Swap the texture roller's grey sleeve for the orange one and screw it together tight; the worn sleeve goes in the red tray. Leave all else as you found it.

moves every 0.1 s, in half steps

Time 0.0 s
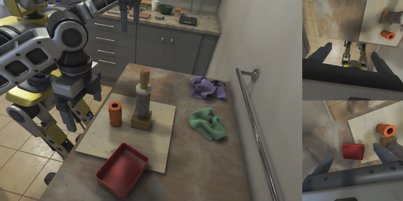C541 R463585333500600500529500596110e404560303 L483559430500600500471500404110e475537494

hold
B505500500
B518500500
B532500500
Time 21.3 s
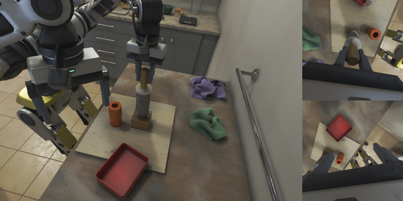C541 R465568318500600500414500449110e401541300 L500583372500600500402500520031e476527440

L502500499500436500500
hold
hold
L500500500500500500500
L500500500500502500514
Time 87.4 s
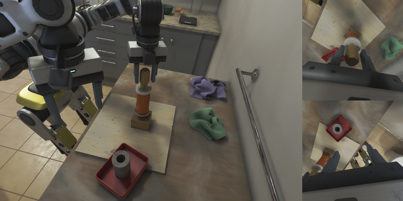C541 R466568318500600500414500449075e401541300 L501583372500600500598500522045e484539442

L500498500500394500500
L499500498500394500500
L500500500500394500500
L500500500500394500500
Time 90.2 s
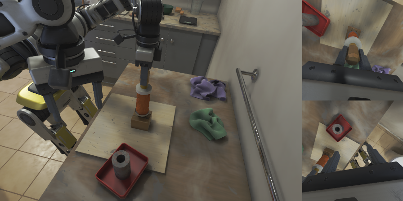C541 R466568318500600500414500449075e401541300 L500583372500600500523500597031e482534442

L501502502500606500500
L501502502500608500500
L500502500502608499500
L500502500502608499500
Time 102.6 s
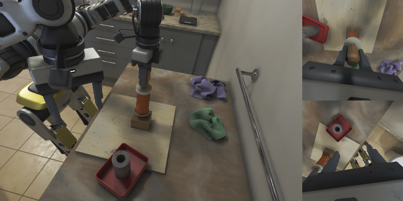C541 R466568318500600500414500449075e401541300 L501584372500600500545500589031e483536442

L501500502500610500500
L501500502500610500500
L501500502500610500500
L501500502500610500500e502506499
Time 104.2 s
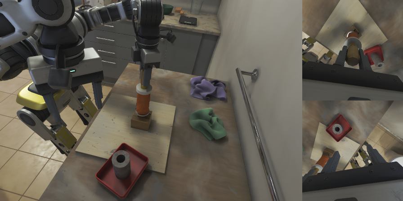C541 R466568318500600500414500449075e401541300 L500584372499600500530500405031e487544442

L500500500500520500500
L500500500500500500500
hold
hold
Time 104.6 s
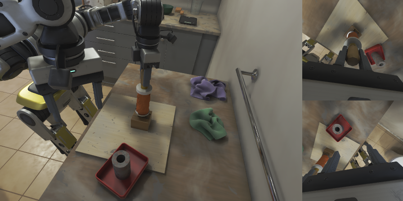C541 R466568318500600500414500449075e401541300 L501584372500600500529500404031e487544441

hold
hold
L500500500500498500534
hold
hold
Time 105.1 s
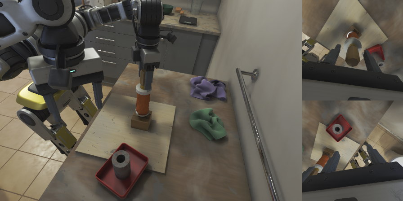C541 R466568318500600500414500449075e401541300 L501584372500600500530500404065e487544442

hold
hold
L500488500
L500470500
L500452500
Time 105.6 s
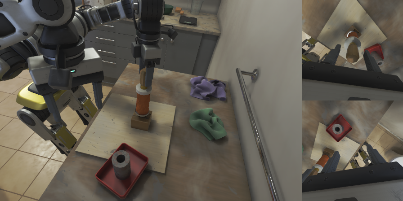C541 R466568318500600500414500449075e401541300 L501580372500600500530500404065e486543441

L497438500
L496440508
L495454519
L492468542e504468545
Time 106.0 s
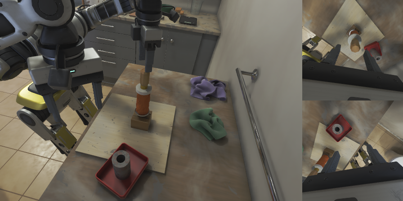C541 R466568317500600500414500449075e401541300 L500568375500600500529500404065e483537440

L486476564e512460574
L478480583e514460596
L474486594e514472603
L475492598e513486604
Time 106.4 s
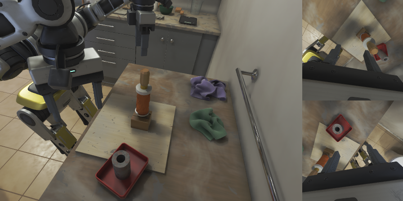C541 R466568318500600500414500449075e401541300 L495564394500600500529500404065e485529460

L477494597
L478496586
L481496570
L488496550
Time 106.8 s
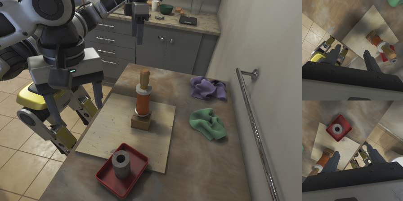C541 R466568318500600500414500449075e401541300 L491563411500600499530499404065e487529479

L493498533
L496500518
L498500507
hold
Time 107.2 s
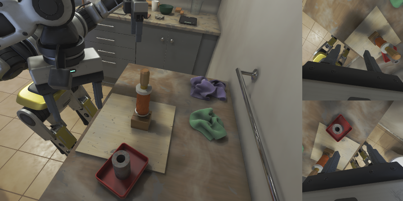C541 R466568318500600500414500449075e401541300 L490563415500600500530500404065e486530484

L500500500
hold
hold
hold
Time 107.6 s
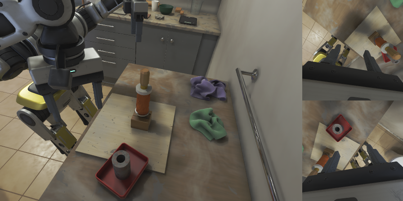C541 R466568318500600500414500449075e401541300 L490563415500600500530500404065e486530484

hold
hold
hold
hold
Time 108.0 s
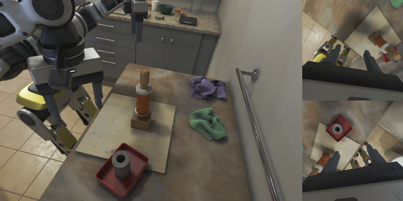C541 R466568318500600500414500449075e401541300 L490563415500600500530500404065e486530484

done
